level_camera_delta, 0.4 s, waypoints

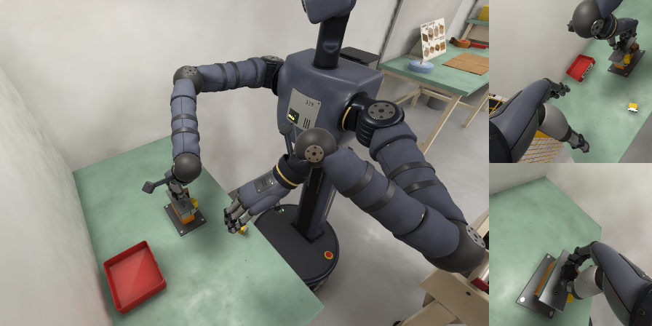R -225 618 523, 0 100 0, -59 0 80, 23, tips 16 32 124, 24 71 125, 5 70 124, -10 40 58, -21 40 53. L 18 475 339, 0 100 0, 98 0 19, 96, tips 15 12 123, 21 -106 124, 4 -106 125, -13 -107 122, -28 -104 102. Base. Camera 737, -1 68 74, 100 1 0

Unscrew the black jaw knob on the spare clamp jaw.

R500498502500472500485t502523491i498488497m500491497r500501498l500501499 L501500500 B500500500
